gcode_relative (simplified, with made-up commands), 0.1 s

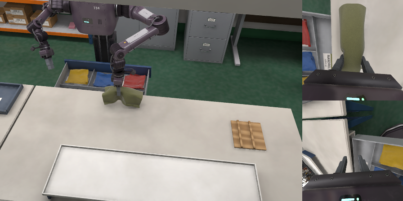R 295 -281 895, 47 29 -83, -87 -1 -50, 35. L 476 216 909, 8 1 -100, 100 2 8, 50. Base. Camera 1709 487 2130, -69 -4 -72, -9 100 3

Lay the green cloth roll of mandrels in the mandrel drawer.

T2 G91 G1 X-11.4 Y-8.5 Z-0.8 A0.0 B-0.5 C-0.3 S41.2
